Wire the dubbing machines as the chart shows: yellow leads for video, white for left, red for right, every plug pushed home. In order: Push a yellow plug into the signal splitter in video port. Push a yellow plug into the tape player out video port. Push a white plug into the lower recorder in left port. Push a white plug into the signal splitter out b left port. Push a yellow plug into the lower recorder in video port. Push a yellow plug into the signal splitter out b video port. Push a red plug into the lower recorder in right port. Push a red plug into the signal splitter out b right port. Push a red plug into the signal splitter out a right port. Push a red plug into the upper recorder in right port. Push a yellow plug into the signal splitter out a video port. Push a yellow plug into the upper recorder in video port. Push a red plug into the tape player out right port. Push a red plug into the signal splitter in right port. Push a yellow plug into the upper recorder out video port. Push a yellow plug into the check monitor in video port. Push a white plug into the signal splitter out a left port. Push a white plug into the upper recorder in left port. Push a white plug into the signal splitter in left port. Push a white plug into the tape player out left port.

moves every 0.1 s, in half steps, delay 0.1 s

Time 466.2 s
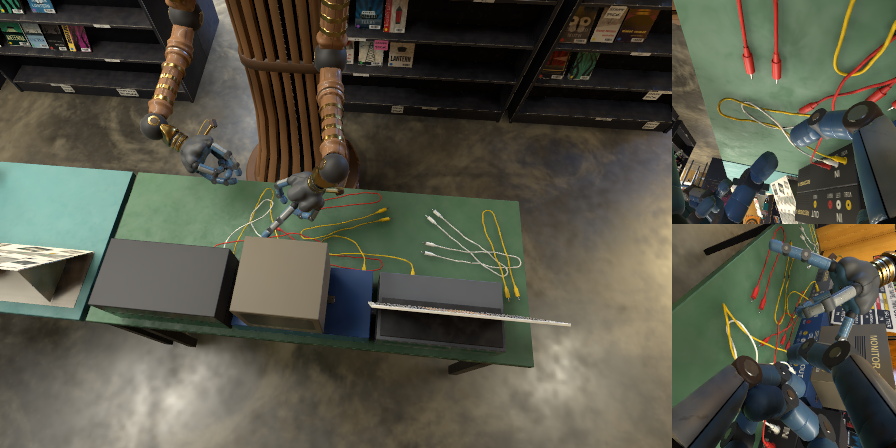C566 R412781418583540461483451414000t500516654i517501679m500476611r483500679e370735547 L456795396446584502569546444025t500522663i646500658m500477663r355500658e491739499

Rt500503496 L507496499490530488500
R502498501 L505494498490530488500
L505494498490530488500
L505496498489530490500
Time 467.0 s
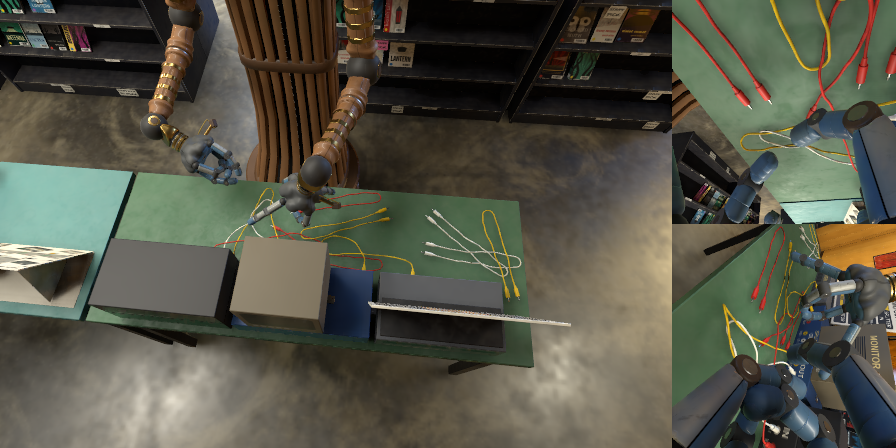C566 R413782418583540461483451414000t500517653i517501679m500476611r483500679e370735547 L459794395467594510541524412025t500522663i646500658m500477663r355500658e517737486

Rt500502500 L502498496490530488500
Rt500502500 L502498496490530488500
Rt500503498 L502496496490530488500
Rt500504495 L503496495490530488500
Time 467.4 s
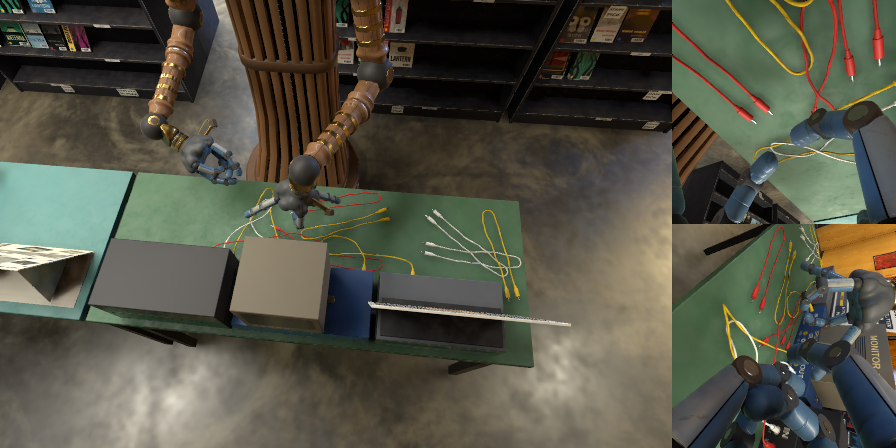C566 R413782418583540461483451414000t500515656i517501679m500476611r483500679e370735547 L460794393479597509521514403025t500522663i646500658m500477663r355500658e525734478

L504498493490530488500
Rt500504495 L501498494491530487500
Rt500503496 L501498494491530487500
L501498494490528488500
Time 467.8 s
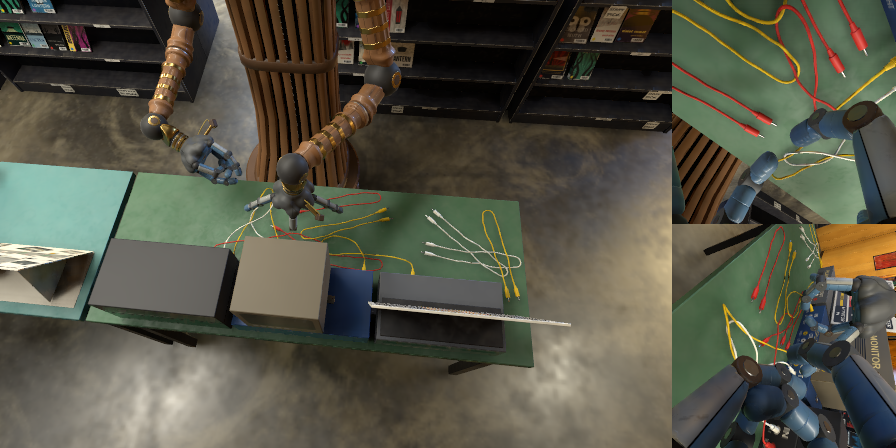C566 R413782418583540461483451414000t500517653i517501679m500476611r483500679e370735547 L460793391491599506499506400025t500522663i646500658m500477663r355500658e530731471

L500498496491526491500
L499498497493522492500
Rt500502498 L499498497495516493500
Rt500502499 L500498500496510496500
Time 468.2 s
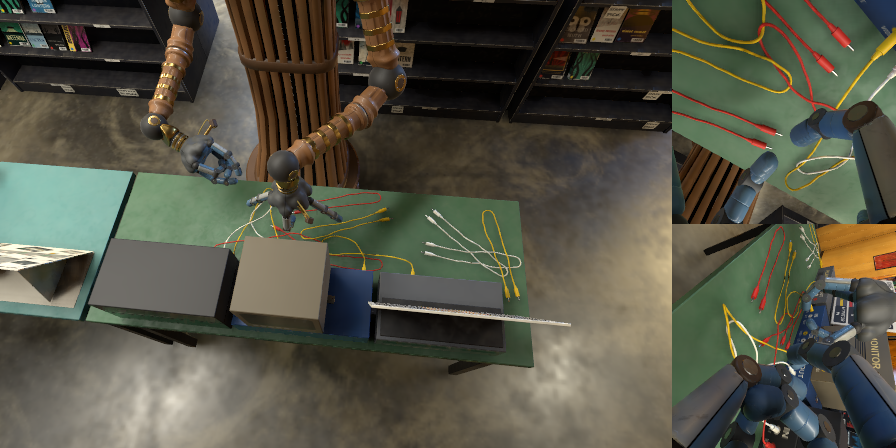C566 R413782418583540461483451414000t500517652i517501679m500476611r483500679e370735547 L461793390499600501480501402025t500522663i646500658m500477663r355500658e533728465

L502498501
Rt500502500
hold
Rt500502500
R501498503498496504500t500502498 L507496504502494501500
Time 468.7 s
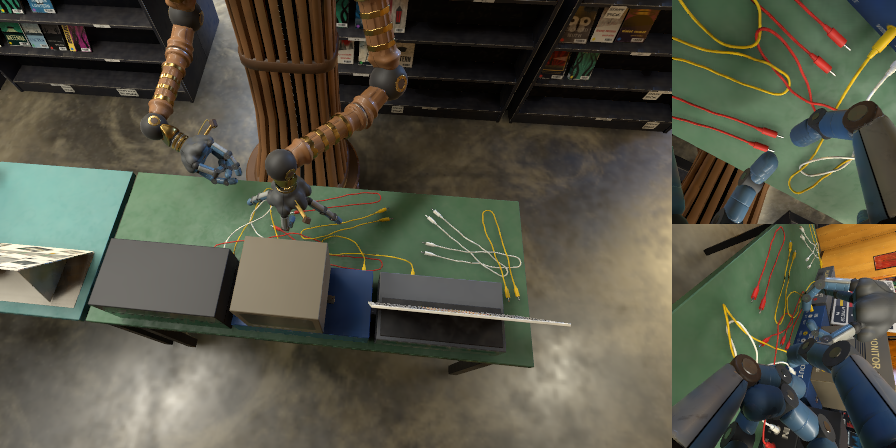C566 R413782418583540461483451414000t500516655i517501679m500476611r483500679e370735547 L461793390500600500477500403025t500522663i646500658m500477663r355500658e534727464

R502498501496488509500t500504495 L521494508504484502500
R504498497491480513500 L531492513507476504500
R504498496489476517500t500504495 L538490517510470503500
R507498495490474520500 L540490518510468503500
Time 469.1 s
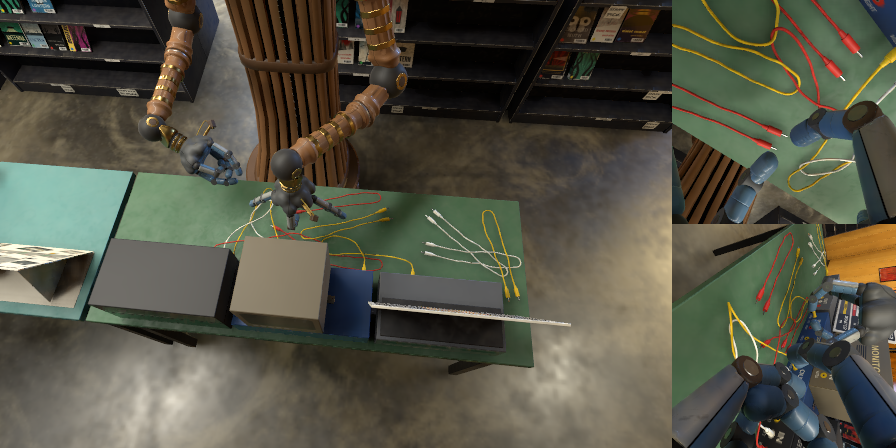C566 R413782418583544466493447415000t500516654i517501679m500476611r483500679e370736544 L465792391498600502488502401025t500522663i646500658m500477663r355500658e534729468

R509498491490474520500 L539492520510468503500
R512498490492474521500 L538494519510468503500
R513498488491474522500 L537494516510468503500e487512531
R513498487489472521500t500502498 L536494513510468503500
